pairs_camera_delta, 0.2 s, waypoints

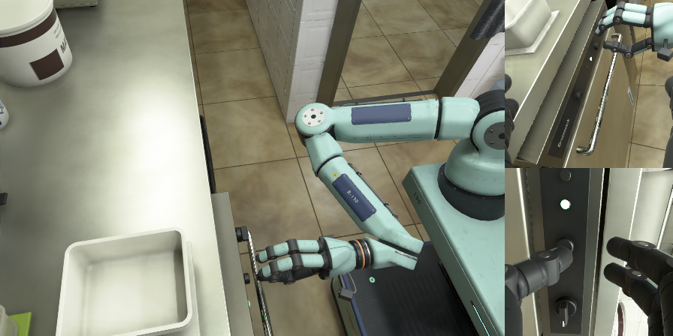R 30 204 732, -98 13 -13, 2 -59 -81, 34, tips 0 -29 177, 15 27 178, -15 28 178. L 152 316 500, -59 -26 76, 81 -18 56, 152, tips 0 92 177, 15 -91 178, -15 -91 178. Camera 1575, 2 -58 -81

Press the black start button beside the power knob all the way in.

R: position x=-4 y=+0 z=+0 thumb thumb_x=+0 thumb_y=+0 thumb_z=+0 index index_x=+0 index_y=+0 index_z=+0 middle middle_x=+0 middle_y=+1 middle_z=+0 | L: position x=+0 y=+0 z=+0
